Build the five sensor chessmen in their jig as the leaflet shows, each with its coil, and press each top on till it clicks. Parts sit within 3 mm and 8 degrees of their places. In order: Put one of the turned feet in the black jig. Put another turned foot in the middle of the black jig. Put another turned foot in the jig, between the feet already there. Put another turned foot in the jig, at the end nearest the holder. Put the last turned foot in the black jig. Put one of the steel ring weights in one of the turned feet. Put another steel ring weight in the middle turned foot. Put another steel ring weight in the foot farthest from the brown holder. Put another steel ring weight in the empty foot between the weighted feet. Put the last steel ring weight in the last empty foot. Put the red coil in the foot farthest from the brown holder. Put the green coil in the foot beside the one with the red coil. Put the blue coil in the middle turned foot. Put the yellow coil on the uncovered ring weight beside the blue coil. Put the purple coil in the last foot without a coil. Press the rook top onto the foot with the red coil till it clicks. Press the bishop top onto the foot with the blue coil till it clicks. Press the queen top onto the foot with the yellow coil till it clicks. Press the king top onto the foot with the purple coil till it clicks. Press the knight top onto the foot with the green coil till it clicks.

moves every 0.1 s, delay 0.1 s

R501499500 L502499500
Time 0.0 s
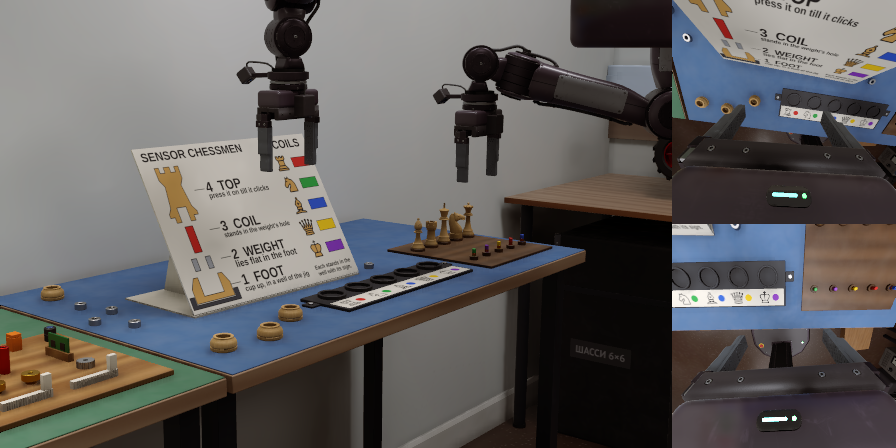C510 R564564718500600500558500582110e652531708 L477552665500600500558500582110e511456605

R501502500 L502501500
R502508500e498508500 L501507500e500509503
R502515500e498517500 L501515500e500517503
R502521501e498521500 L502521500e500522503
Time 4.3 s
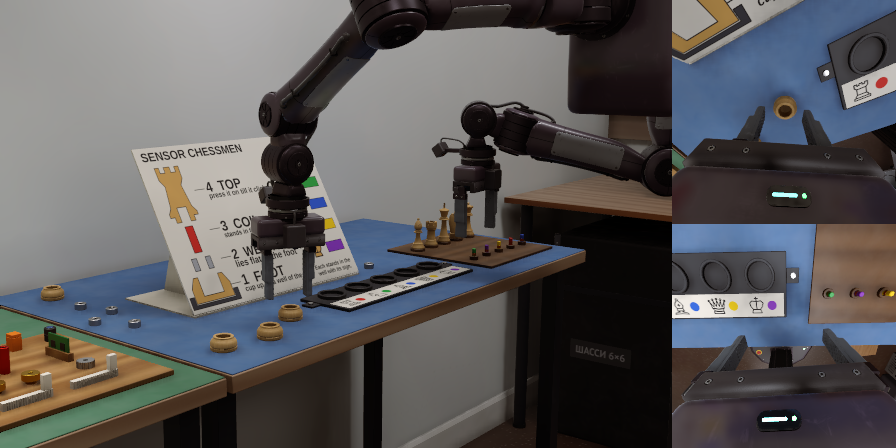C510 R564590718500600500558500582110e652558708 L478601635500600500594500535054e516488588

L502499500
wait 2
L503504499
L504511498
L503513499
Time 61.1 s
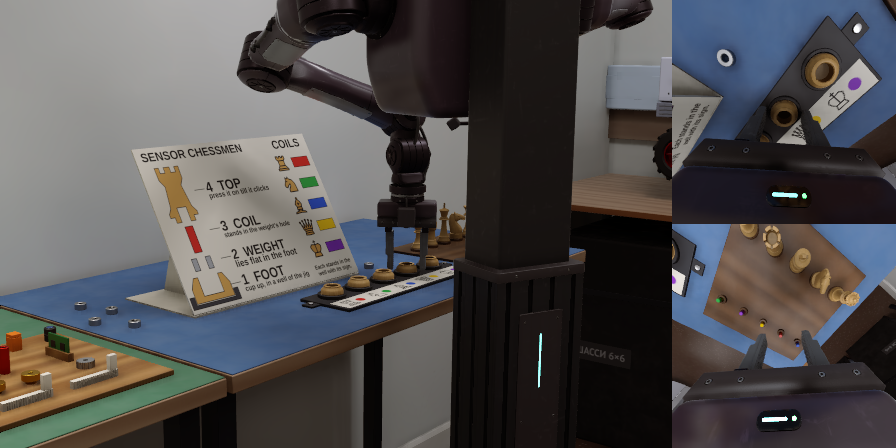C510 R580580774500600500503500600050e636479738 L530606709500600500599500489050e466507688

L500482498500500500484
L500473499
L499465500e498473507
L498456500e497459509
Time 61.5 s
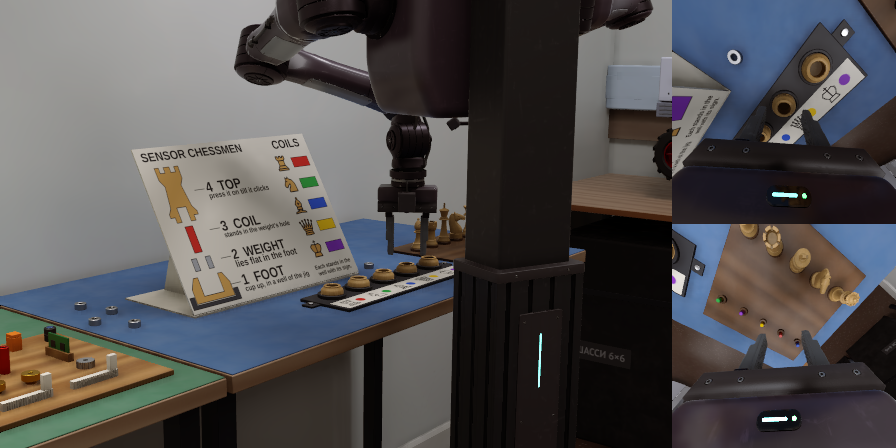C510 R580580774500600500503500600050e636479738 L530597709500600500599500489049e464504689

L497450500e499451508
Re498501501 L495447501e498445504
L494447502e498444499
L492447503e498442493
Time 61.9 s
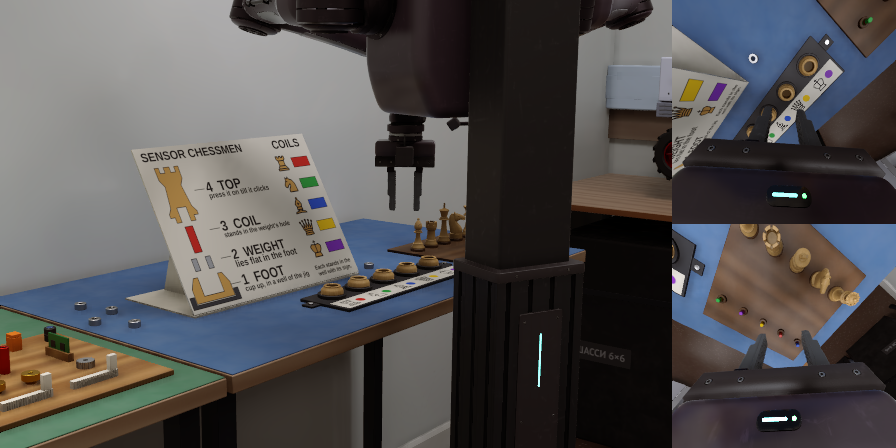C510 R580580774500600499503501600050e636479738 L529574710500600500599500489034e463483692

L489448505e496447488
L486449507e492458484
L482450509e492461481
L477453512e490464478
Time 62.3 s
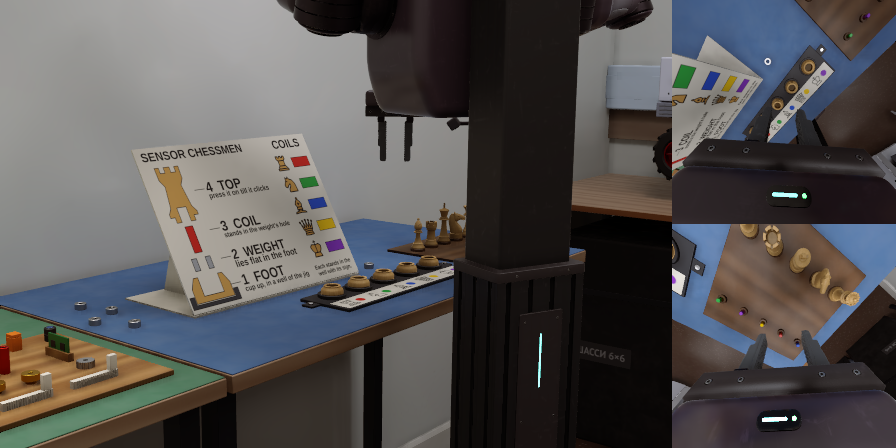C510 R580580774500600500503500600050e636479738 L523552713500600500599500489034e460460686

L473457514e492467477
L467464517e493471476
L461471519e492480479
L456482519e489491484
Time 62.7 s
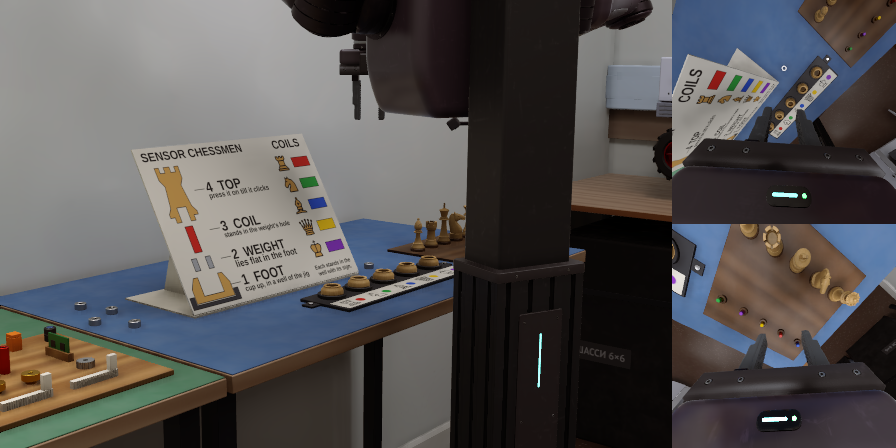C510 R580580774500600500503500600050e636479738 L510534720500600500599500489034e455444675

L452492519e492492487
L451501518e495493490
L450507516e494500494
L450511513e490508496
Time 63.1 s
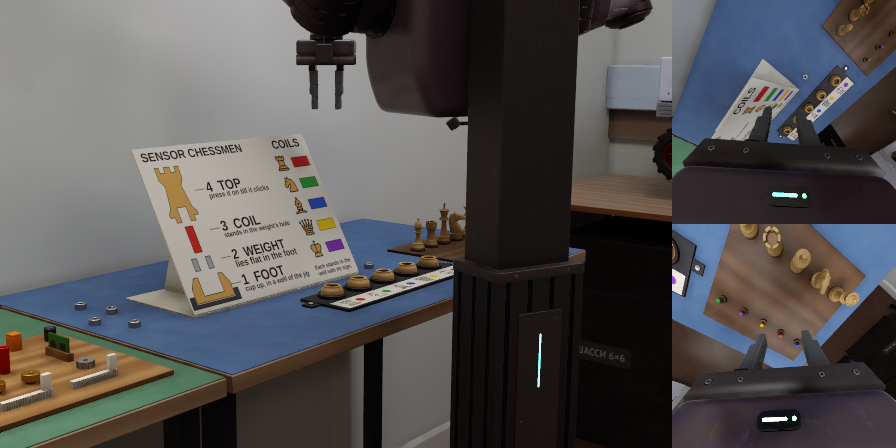C510 R580580774500600500503500600050e636478738 L489531729501600499599499489034e451440668

L449512511e487513498
L448513507
L448513504
L449513499
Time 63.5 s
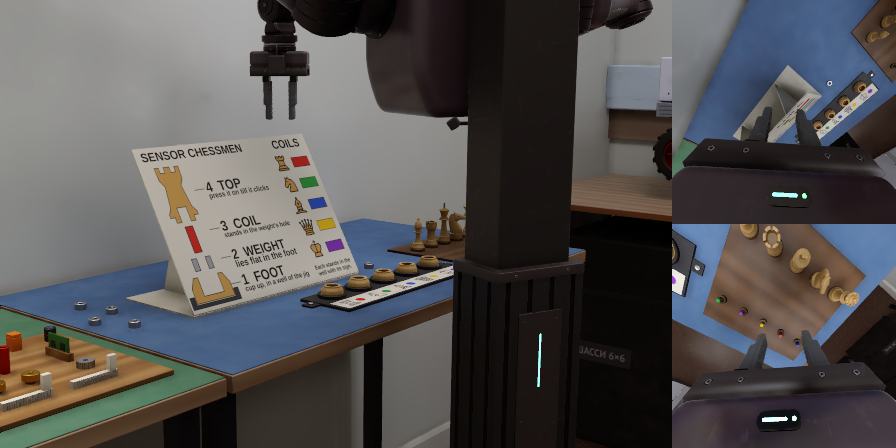C510 R580580774500600500503500600050e637478738 L466537734501600499599499489034e444444665

R500499498 L449513495
L450514490
L451514486
L452514481e483515485
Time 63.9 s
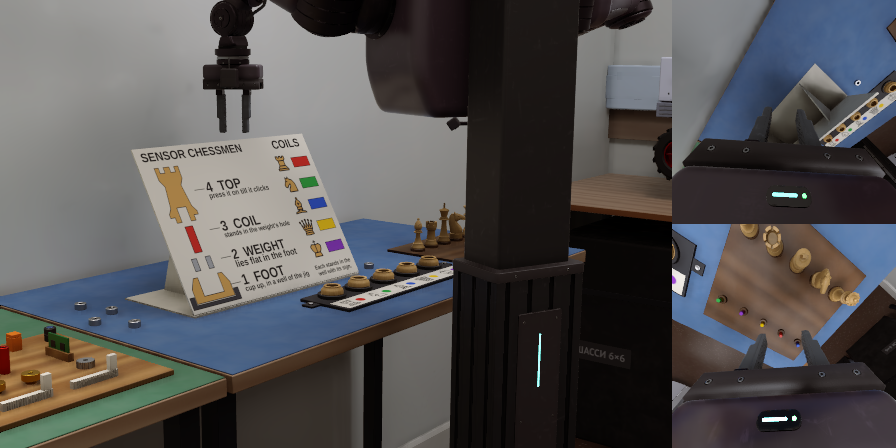C510 R580580774500600500503500600050e637479738 L443544732501600500599499489034e438449661

L454514476e480520481
L457515470
L460514466
L464513462e484515471
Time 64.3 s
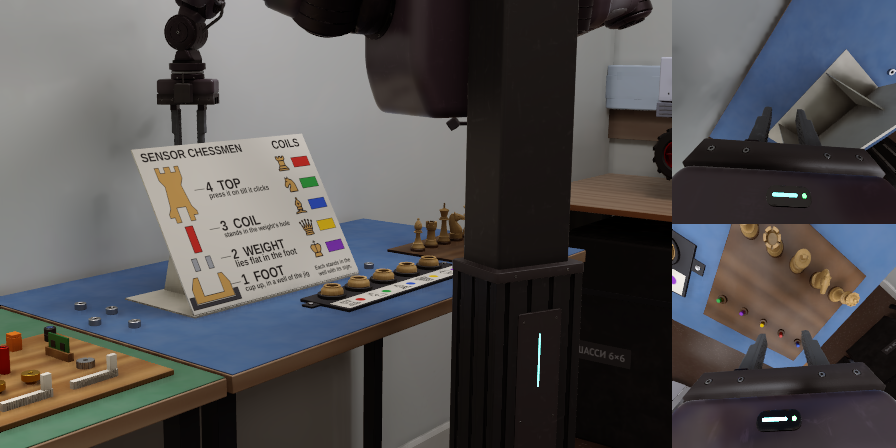C510 R580580774500600500503500600050e637479738 L423550720501600500599499489034e429456651

L467513460e485517469
L469513458
L472512456e490516465
L475511454
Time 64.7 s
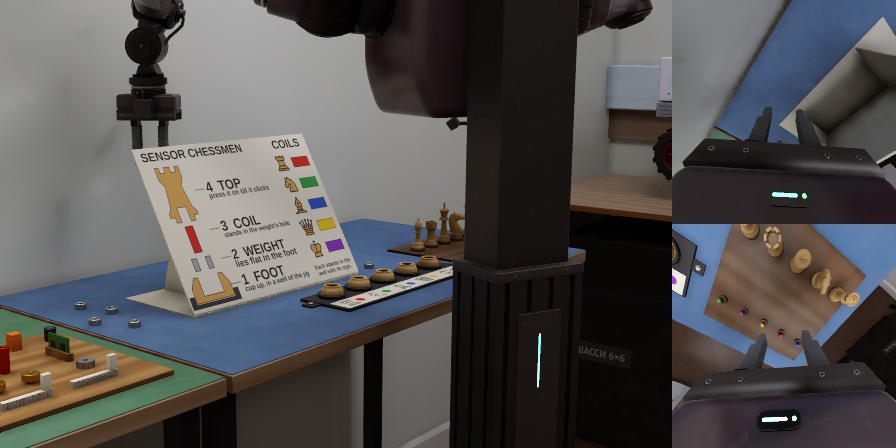C510 R580580774500600500503500600050e637479738 L408556702500600500599500489034e423462635

L477512453
L479512453
L482515452
L484518453e502524464
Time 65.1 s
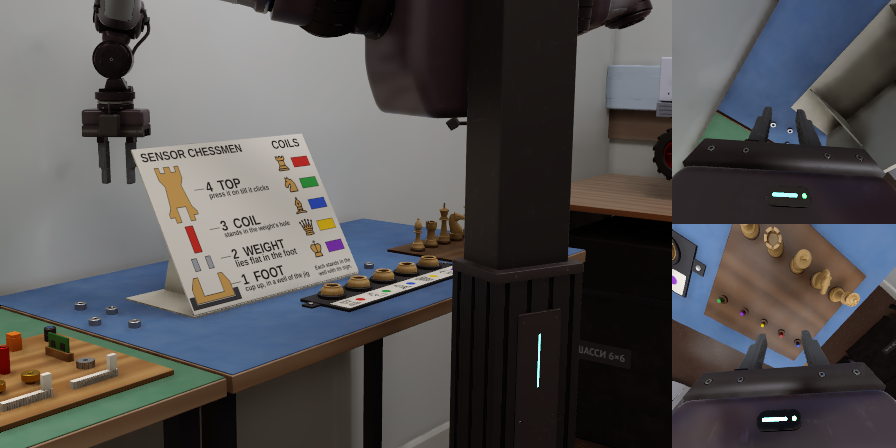C510 R580580774500600500503500600050e637479738 L398562682500600500599500489034e421469617

L486522454e504526466
L488527456e505520472
L490532460e505515477
L491537465e505511486
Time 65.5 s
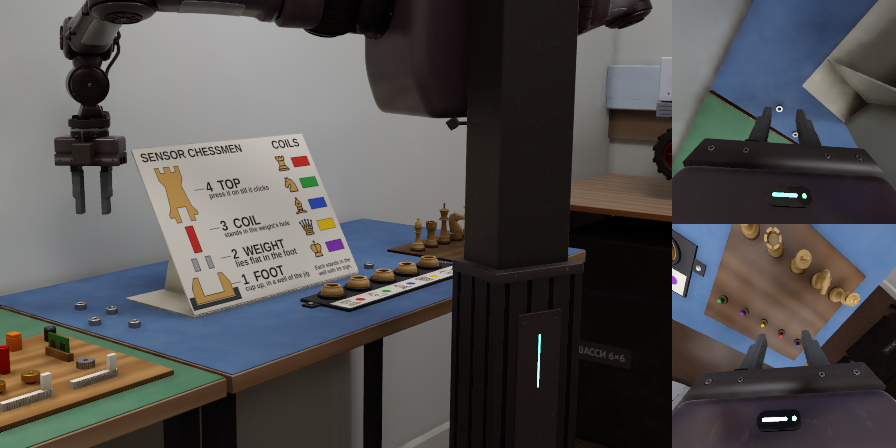C510 R580580774500600500503500600050e637479738 L392574662501600500599500489034e423480601

L494541470
L496542479
L498541487
L499533493
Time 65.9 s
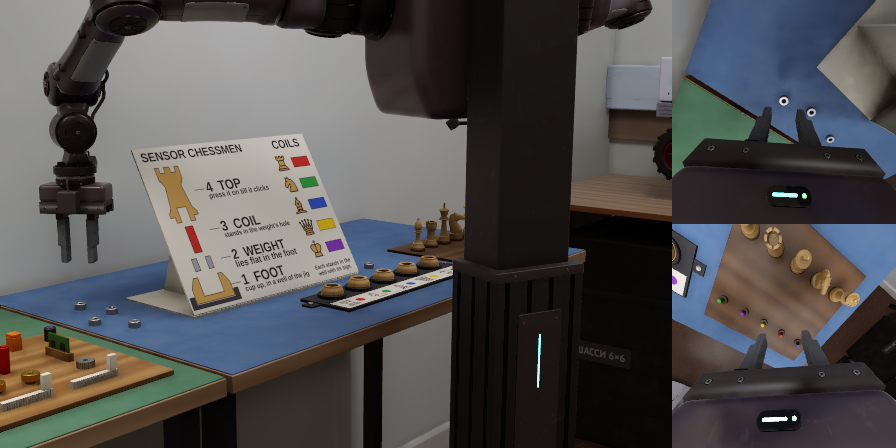C510 R580580774500600500503500600050e637479738 L389593650501600500599499489034e424484597

L501525496
L501516499
L501508499
L502502500
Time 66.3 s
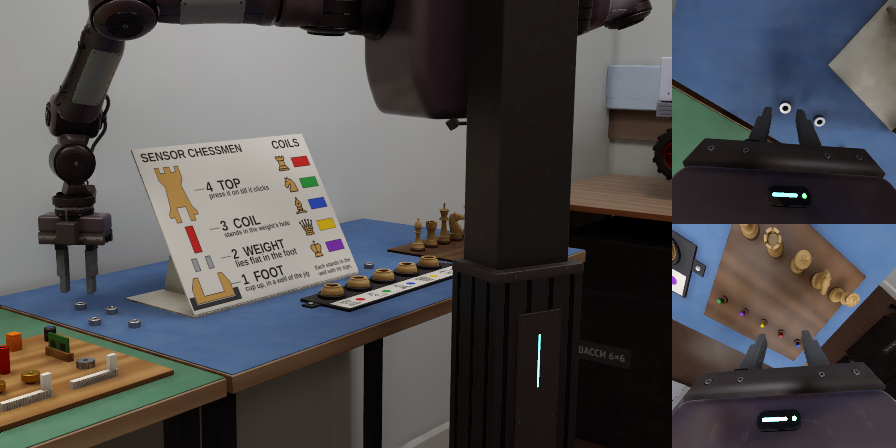C510 R580580774500600500503500600050e637479738 L388603649500600500599500489034e422485602

Re498500503 Le501507498
L501499500
hold
hold
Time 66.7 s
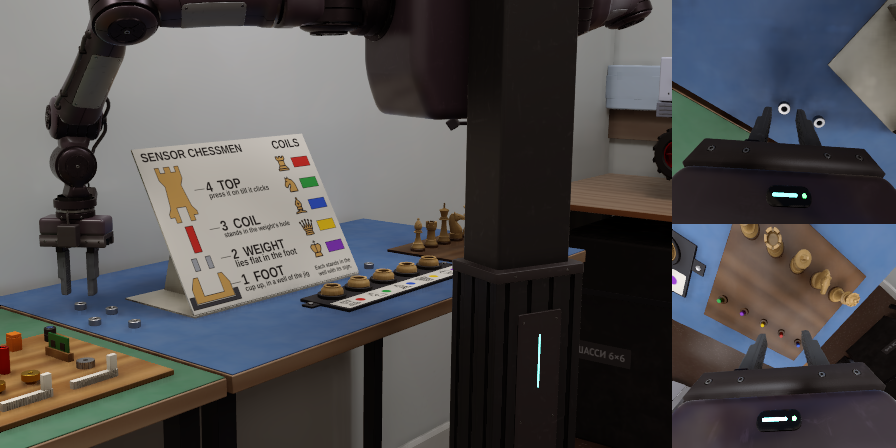C510 R580580774500600500503500600050e637479738 L389604649500600500599500489034e423486602

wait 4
L502499500
hold
hold
L501499499
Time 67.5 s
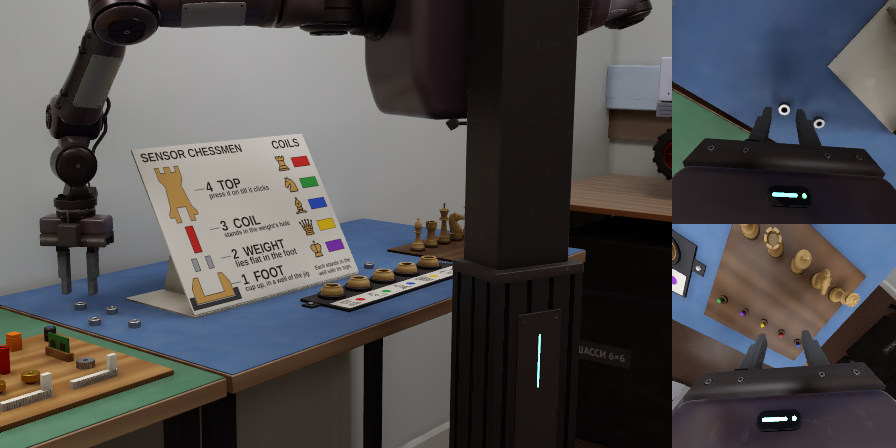C510 R580580774500600500503500600050e637479738 L389603649500600500599500489034e423486602

hold
L501501499
L502506498
L502510498
L501510499
L501507500500500500466
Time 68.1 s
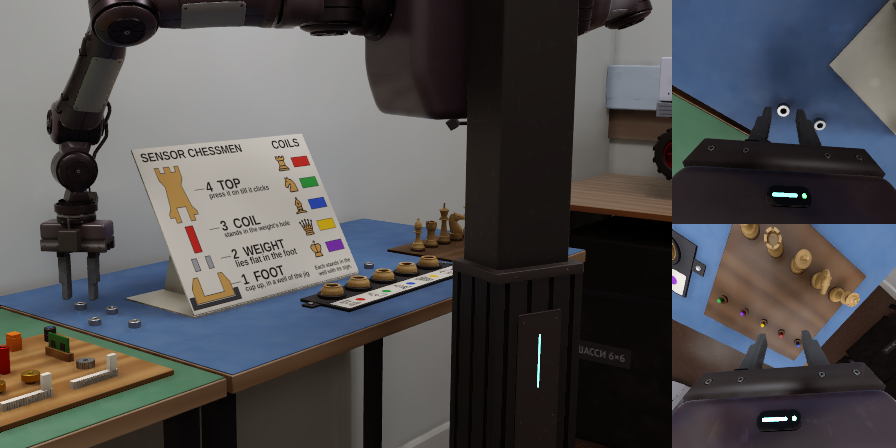C510 R580580774500600500503500600050e637479738 L389606648500600500599500489034e422487603

L501503500
L501500500
hold
L501499499
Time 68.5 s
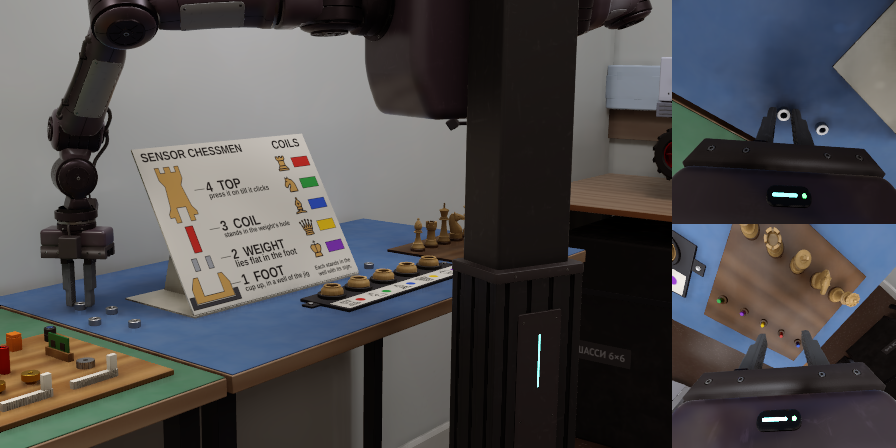C510 R580580774500600500503500600050e637479738 L389608649500600500599500489019e422488605

hold
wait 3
L501497500
L501493499
L501485499
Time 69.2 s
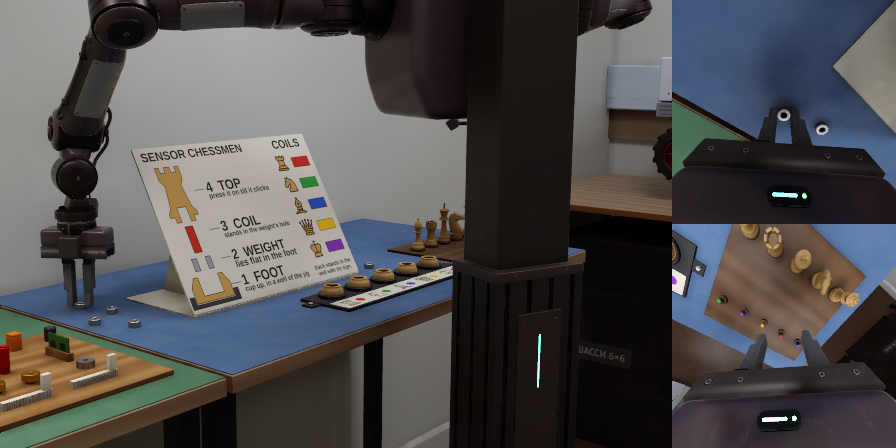C510 R580580774500600500503500600050e637479738 L389608649500600500599500489018e422488604

L502476498
L504463496
L507453493
L512450487500500500500
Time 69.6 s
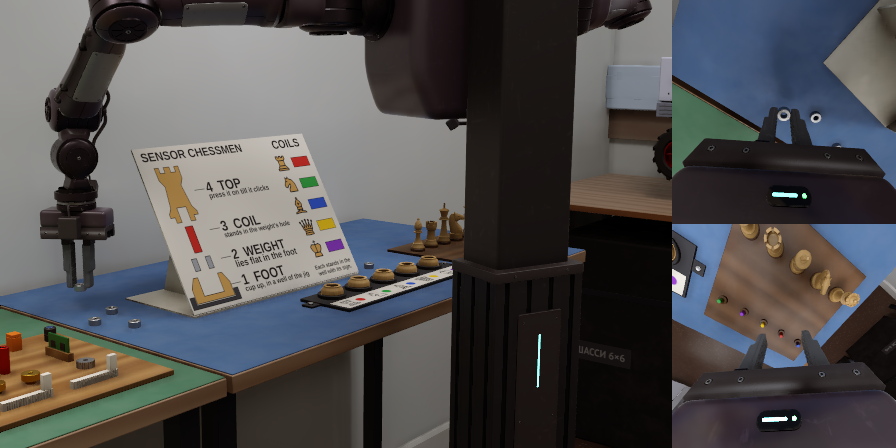C510 R580580774500600500503500600050e637479738 L390598648500600500599500489018e424485597

L518453481
L528464477
L538477477e522498468
L547490483e520492474
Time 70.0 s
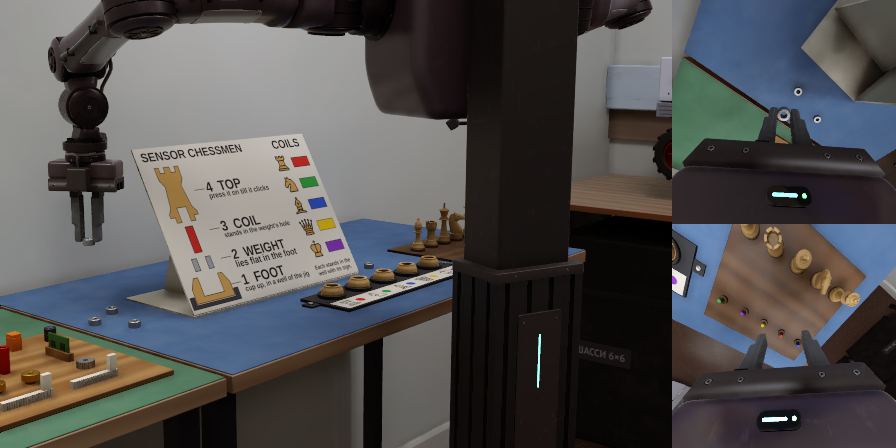C510 R580580774500600500503500600050e637479738 L398578641500600500599500489018e433486580

L553501489e516490480
L555506498
L555507505
L553507512
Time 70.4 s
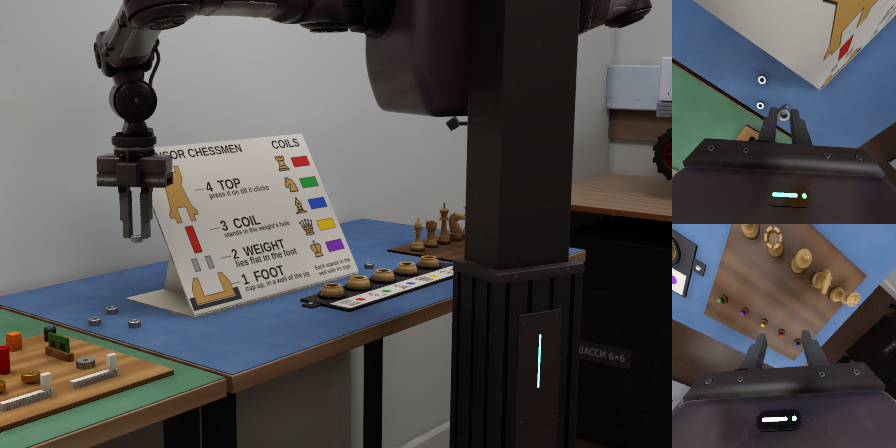C510 R580580774500600500503500600050e636478738 L420577636500600500599500489018e441482571

L552507516
L552507520
L550507522
L548506524
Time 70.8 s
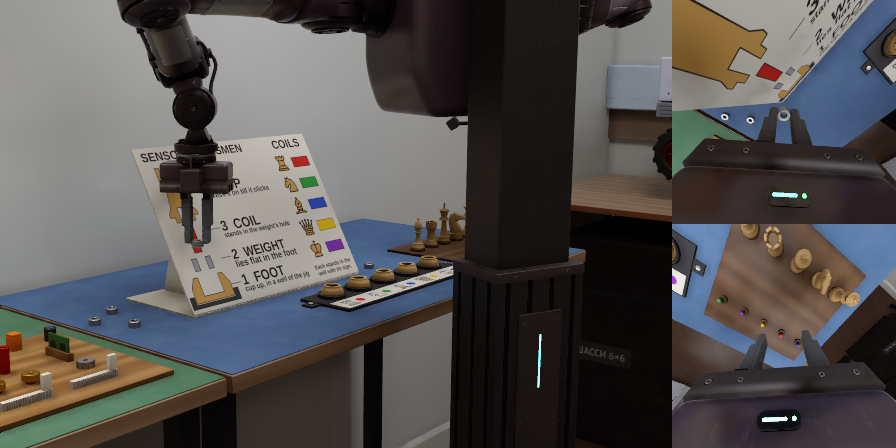C510 R580580774500600500503500600050e636478738 L443580643500600500599500489018e436482576

L548506527
L548506529
L546505530e478513582
L545505530e488511588
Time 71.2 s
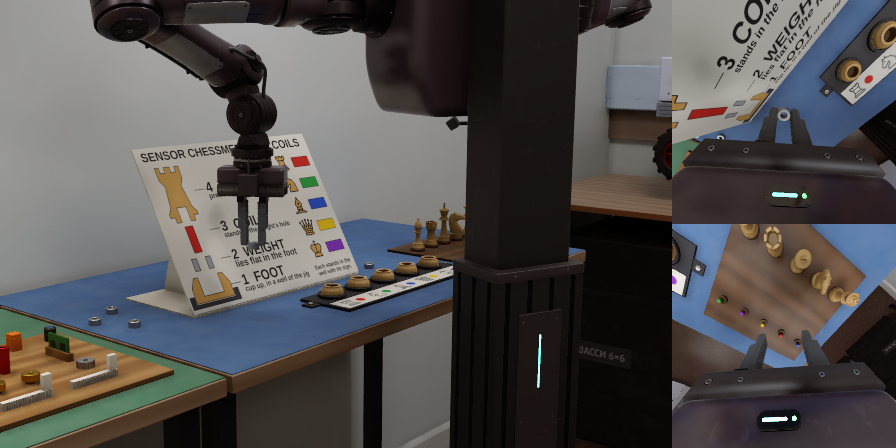C510 R580580774500600500503500600050e636478738 L464584656500600500599500489018e423486602

L544505531e501510590
L545505532
L545505533
L545505533e530508573
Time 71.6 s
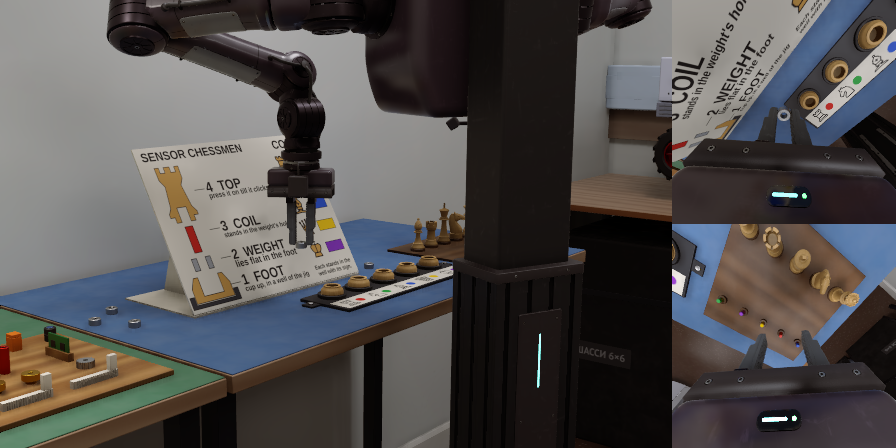C510 R580580774500600500503500600050e636478738 L484586670500600500599500489018e422492641

L543505533e536499567
L542505534e538502555
L542505533e539506545
L542506533e541504540
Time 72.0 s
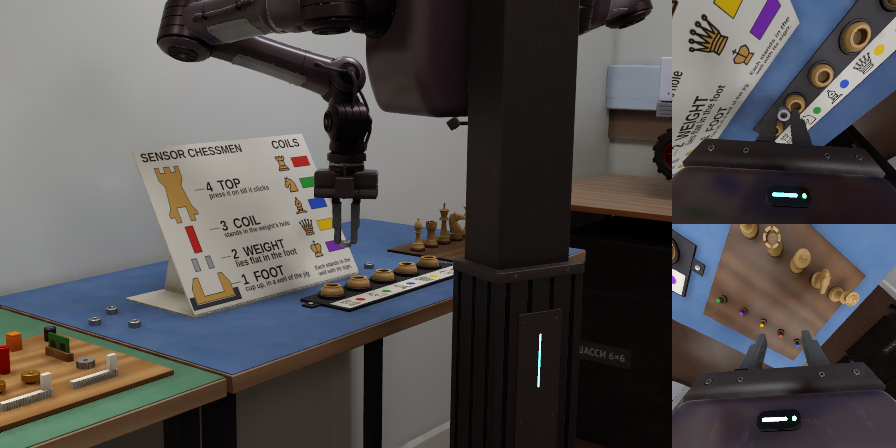C510 R580580774500600500503500600050e636478738 L503589686500600500599500489018e437494671

L541506533e542505534
L539507532501500500500e540508527
L535507528e537507521
L527508521
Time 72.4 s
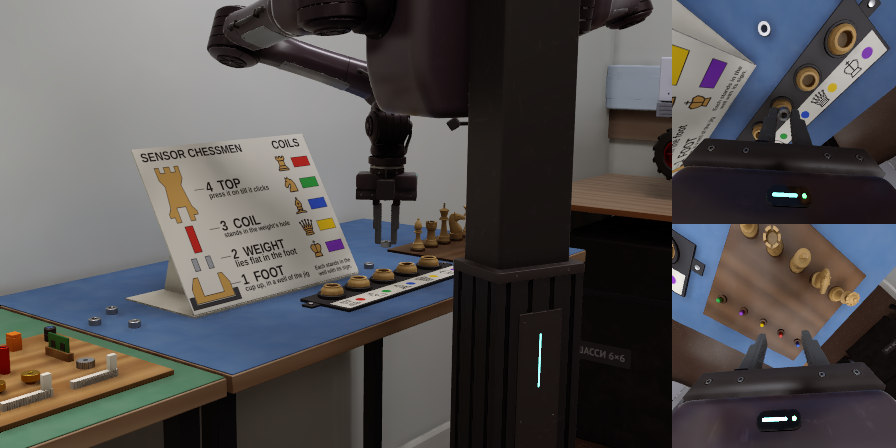C510 R580580774500600500503500600050e637479738 L522592701499600500599501489018e456497686

L518509514
L508508507
L501507501
L499504499
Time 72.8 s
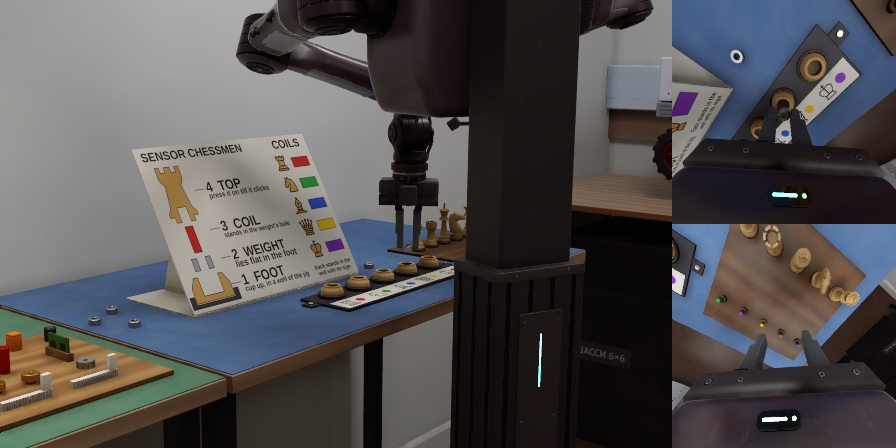C510 R580580774500600500503500600050e636478738 L531596709499600500599500489018e465500691

hold
hold
hold
hold
hold
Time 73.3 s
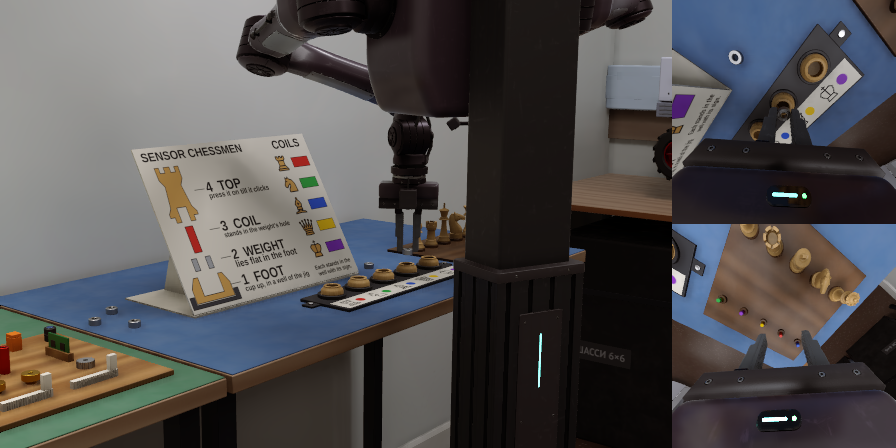C510 R580580774500600500503500600050e636478738 L531597709500600500599500489018e465500691

hold
hold
L498500498
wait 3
L500505499
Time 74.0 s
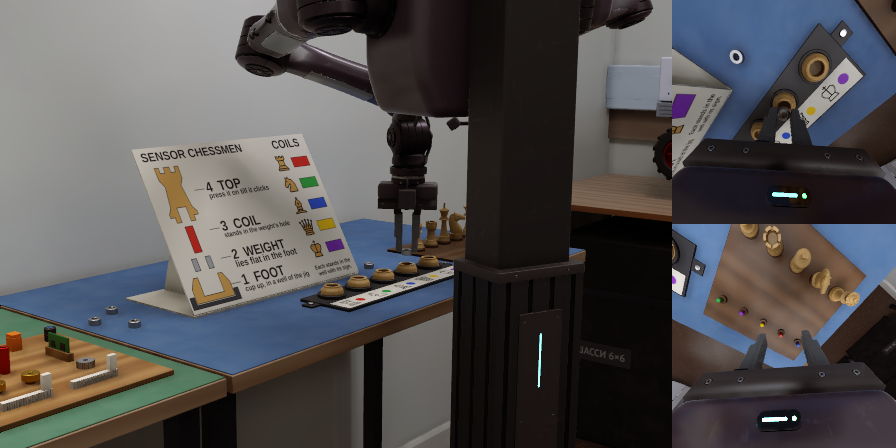C510 R580580774500600500503500600050e636478738 L530597708500600500599500489018e465500690

L500511499
L500511499
L499508499
L499505498
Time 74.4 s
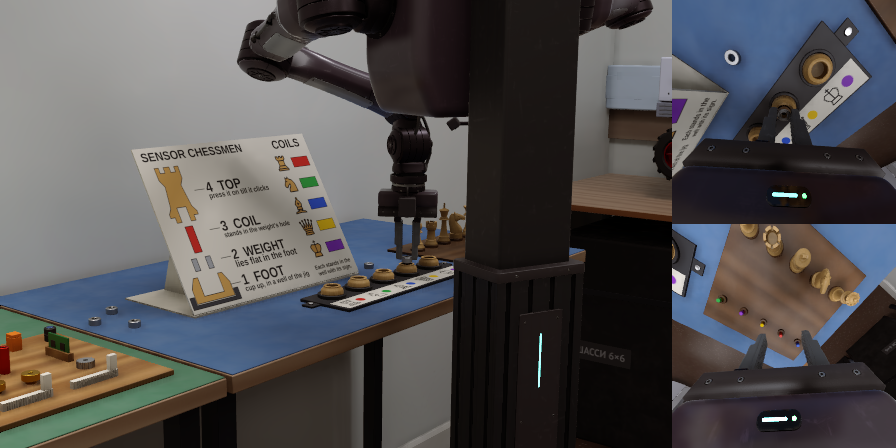C510 R580580774500600500503500600050e636478738 L530602709500600500599500489018e466503690

L500503498
L500501499
hold
hold
L499500499500500500510
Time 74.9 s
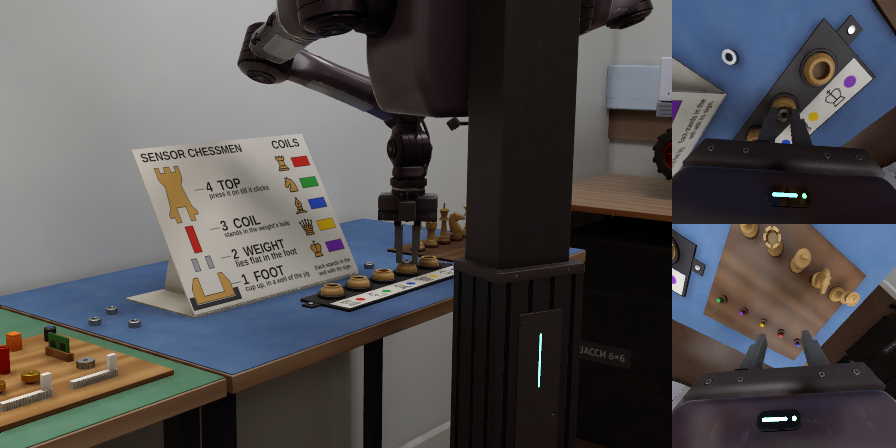C510 R580580774500600500503500600050e636478738 L530603709500600500599500489018e466504690

hold
hold
hold
L500498499
hold
